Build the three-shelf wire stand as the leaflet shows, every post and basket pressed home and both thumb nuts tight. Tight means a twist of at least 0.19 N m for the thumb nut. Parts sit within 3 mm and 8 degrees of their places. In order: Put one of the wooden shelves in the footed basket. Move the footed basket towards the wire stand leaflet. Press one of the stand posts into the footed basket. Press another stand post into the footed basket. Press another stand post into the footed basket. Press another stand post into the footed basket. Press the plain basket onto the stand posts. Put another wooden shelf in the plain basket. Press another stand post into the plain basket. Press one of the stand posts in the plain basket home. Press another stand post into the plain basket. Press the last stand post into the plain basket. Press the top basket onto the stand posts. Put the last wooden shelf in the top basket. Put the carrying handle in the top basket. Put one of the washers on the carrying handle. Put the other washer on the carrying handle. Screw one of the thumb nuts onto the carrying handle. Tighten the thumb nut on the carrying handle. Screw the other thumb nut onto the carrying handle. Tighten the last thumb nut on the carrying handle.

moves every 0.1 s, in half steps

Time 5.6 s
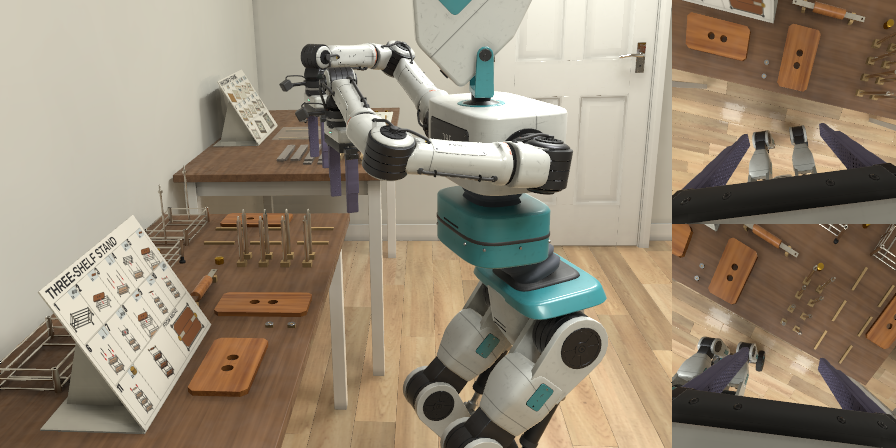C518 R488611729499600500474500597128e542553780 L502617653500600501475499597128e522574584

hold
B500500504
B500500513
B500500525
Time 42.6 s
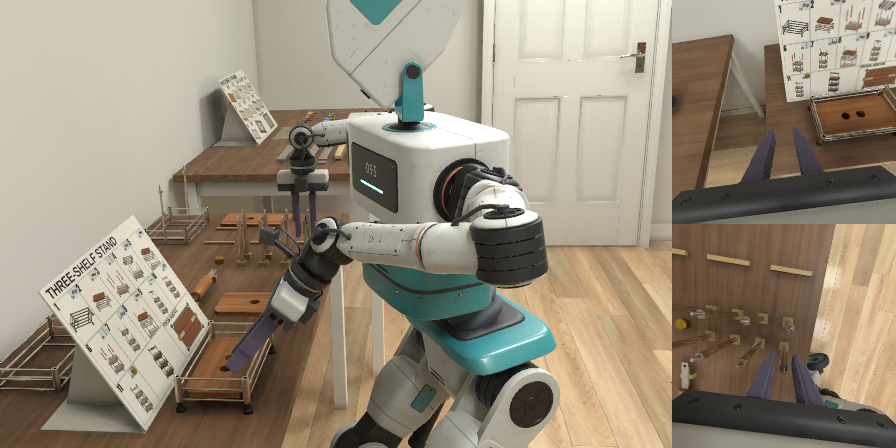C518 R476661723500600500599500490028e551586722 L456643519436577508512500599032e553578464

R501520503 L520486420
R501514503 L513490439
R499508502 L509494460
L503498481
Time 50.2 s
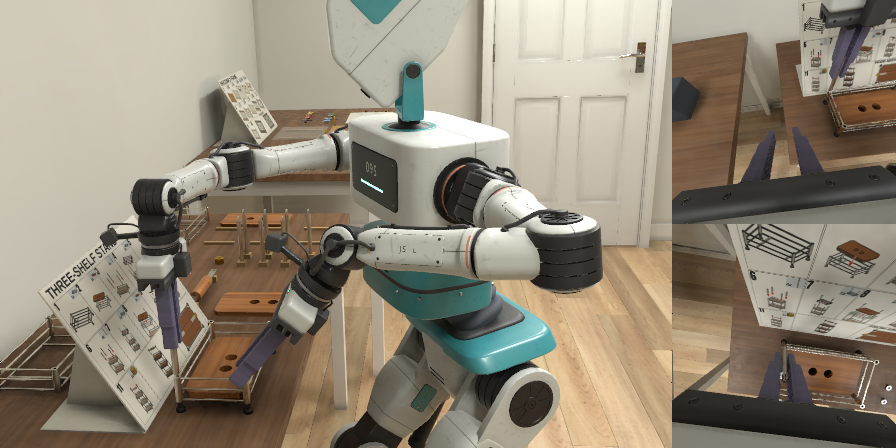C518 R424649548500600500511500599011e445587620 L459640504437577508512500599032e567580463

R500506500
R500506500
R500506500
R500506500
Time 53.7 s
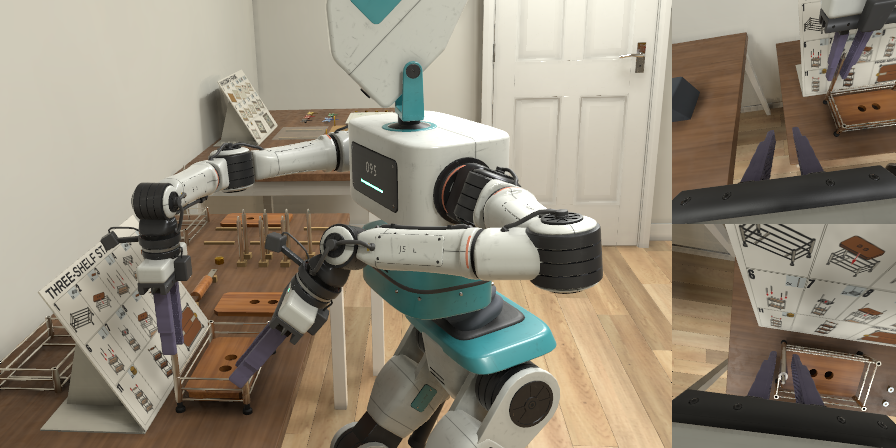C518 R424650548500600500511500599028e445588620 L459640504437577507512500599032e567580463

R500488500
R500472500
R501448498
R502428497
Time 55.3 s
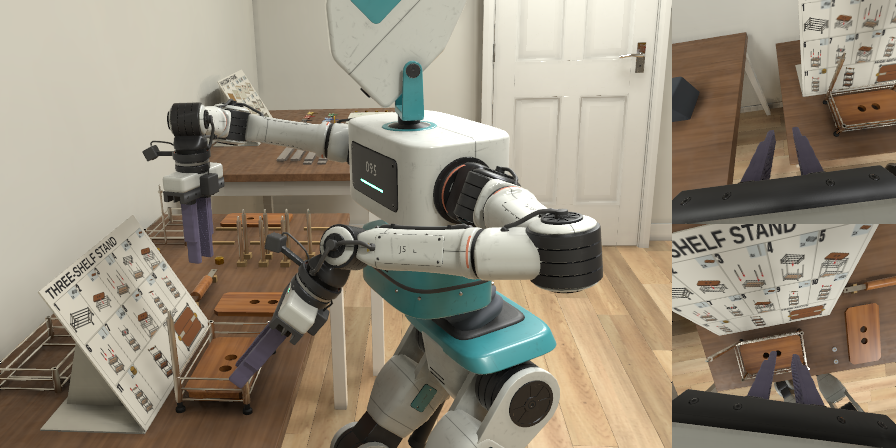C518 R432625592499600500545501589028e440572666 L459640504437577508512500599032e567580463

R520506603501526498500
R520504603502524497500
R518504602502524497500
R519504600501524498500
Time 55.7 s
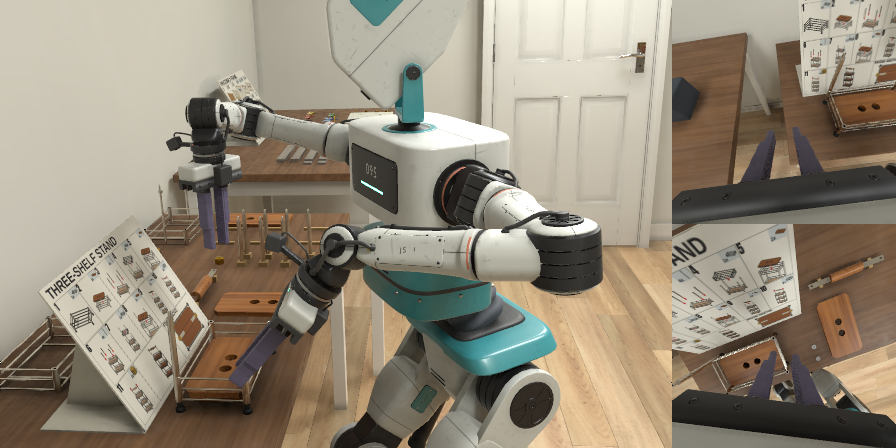C518 R436625614499600500561501579028e447575687 L459640504436577508512500599032e567581463

R521504601501524498500
R521506601503524499500e558510587
R521506601503524499500
R519504600501524498500
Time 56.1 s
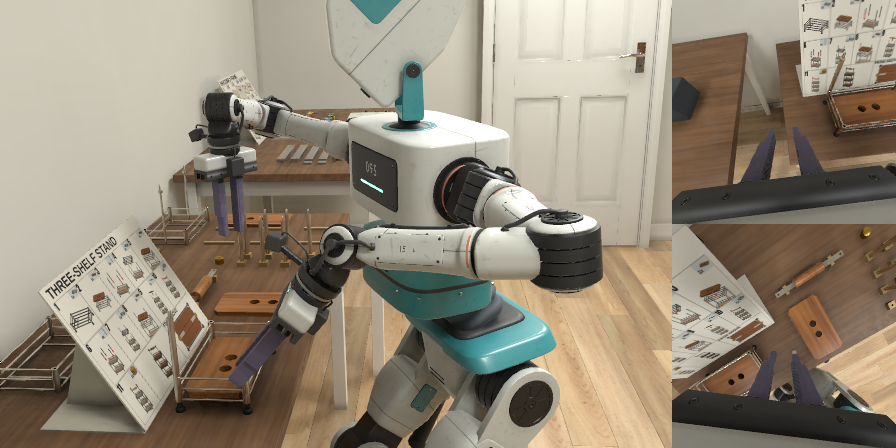C518 R441626636499600500574501567028e460578706 L459640504436577508512500599032e567580463

R518506602501524498500
R518506602501526498500
R522506599503526499500
R522506599503526499500
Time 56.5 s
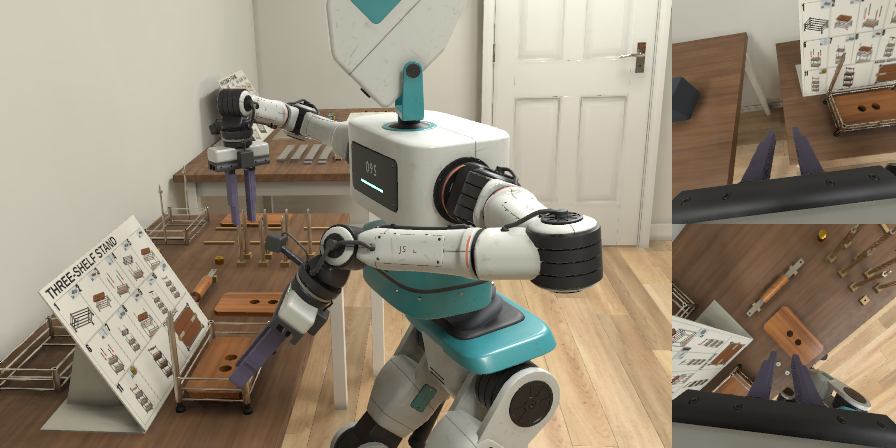C518 R445628658500600500586500552028e479583721 L459640505437577508512500599032e567580463

R522508599503526499500
R523510598501526498500
R521512597500526500500
R520514598500526500500
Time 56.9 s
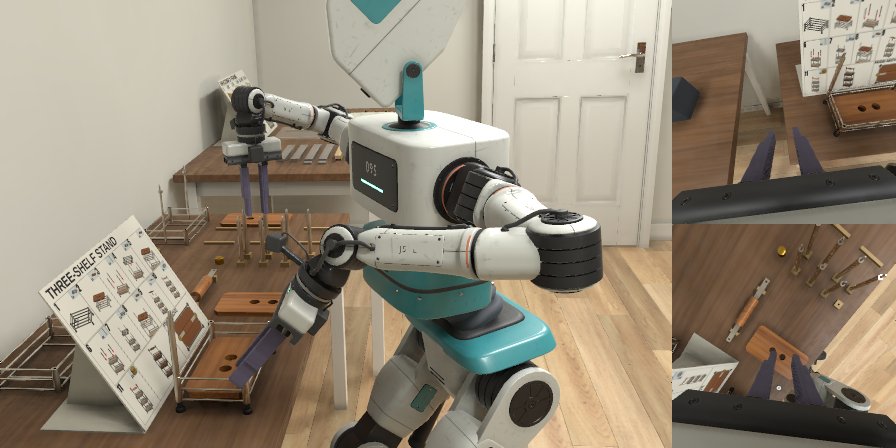C518 R450630679500600500594500534028e500588729 L459640504437577508512500599032e567580463

R522514599503526499500e597492512
R522512599503528499500e597466505 Le500500500
R522512599502528501500e594452498
R521510601502528501500e578462493 Le502506501
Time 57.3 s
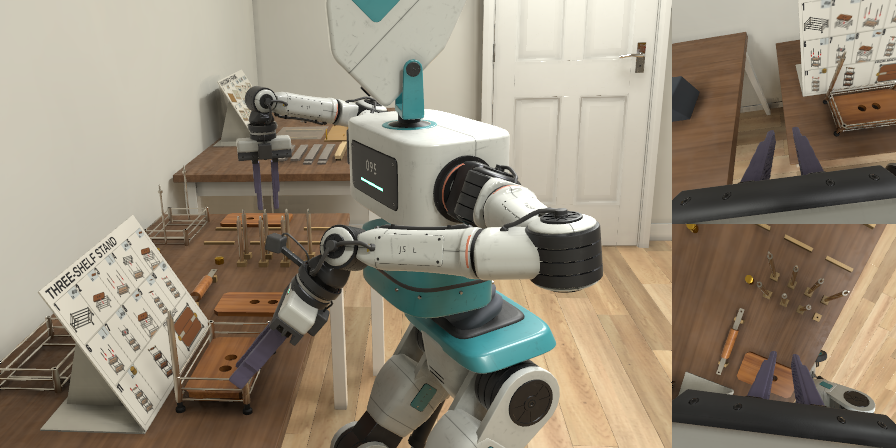C518 R455633701500600500599500514028e522583730 L459641504437577508512500599032e567579463

R519512600502528501500
R520520596501526498500
R518530580500522500500
R515546559502518501500
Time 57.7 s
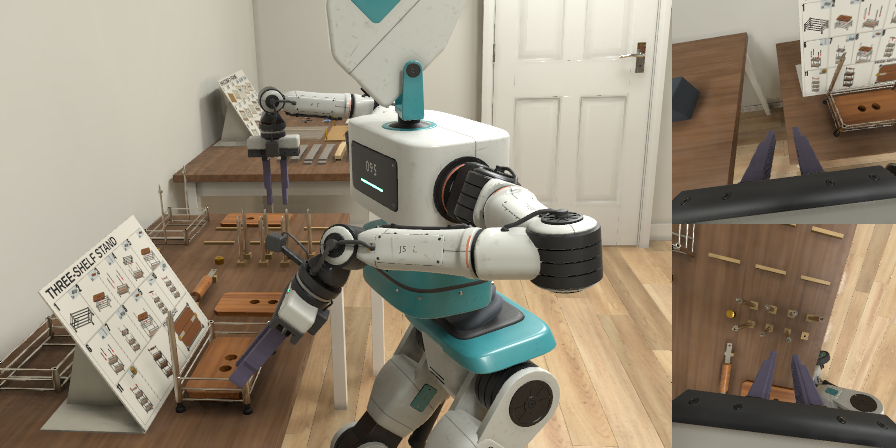C518 R459637721501600499600499494028e533580728 L459640505437577508512500599032e567580463

R508552531
R504554509503504499500
R500556500e502512501
R498554499500500500500
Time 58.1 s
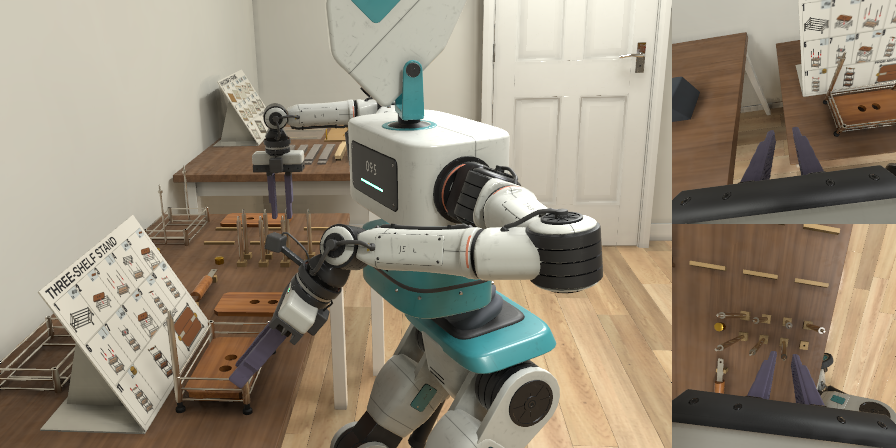C518 R461649725501600501599499489028e535581728 L459640504437577508512500599032e567580463

R500550500
R502548501
R501546498
R500542500
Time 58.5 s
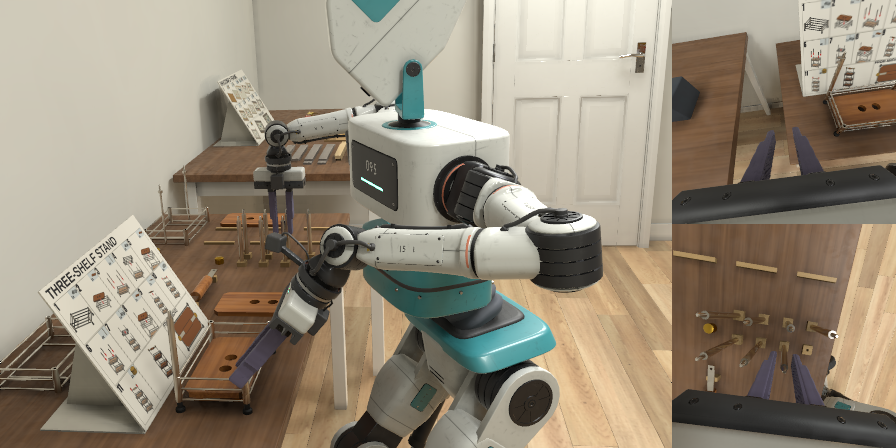C518 R461660725501600500599499490028e535582728 L459640504437577508512500599032e567580463

R502530501
R502518501e502508501
R500510500 Le500502500
Re501502498
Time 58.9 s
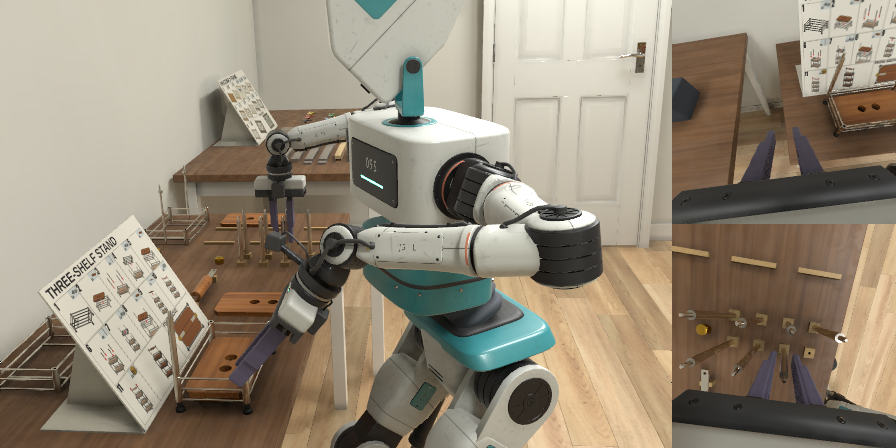C518 R461665725500600500599500490028e534584728 L459640505436577508512500599032e567579463

Le502508501
R501496498500500500472e500498500
hold
hold
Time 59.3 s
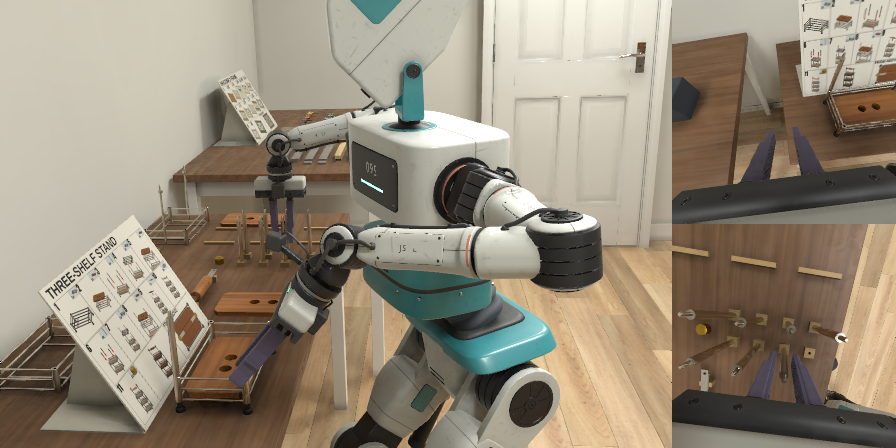C518 R461665725500600500599500490028e534583728 L459640505437577507512500599032e567580463

hold
hold
hold
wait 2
R500494500
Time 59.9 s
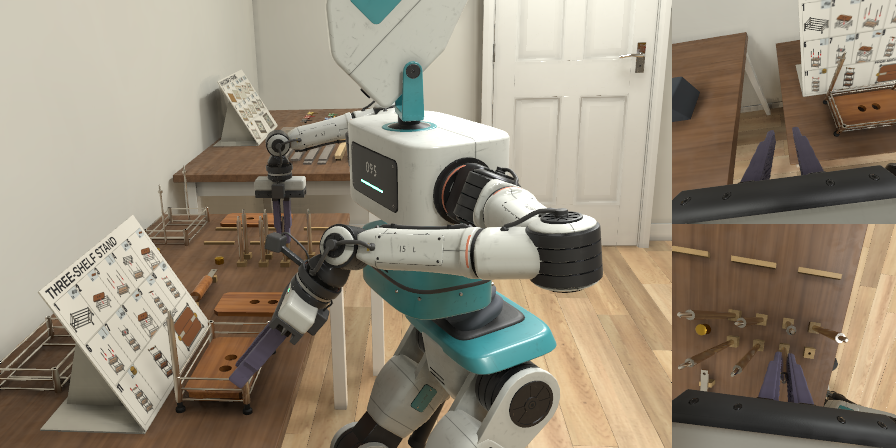C518 R461665725500600500599500490011e534583728 L459640504437577508512500599032e567580463

R500488500
R502482501
R502472501
R502456501
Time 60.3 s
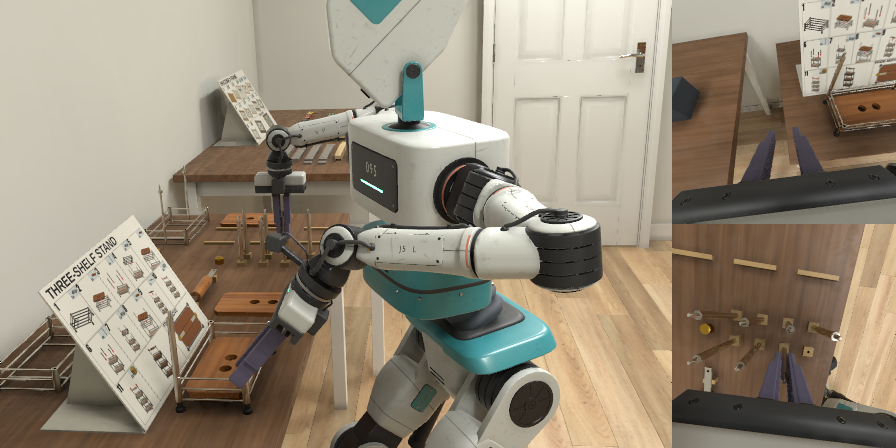C518 R461660725500600500599500490011e535582728 L459640504437577507512500599032e567580463

R499444497
R496436488500496500500e500498500
R492436471500492500500
R488452445500484500500
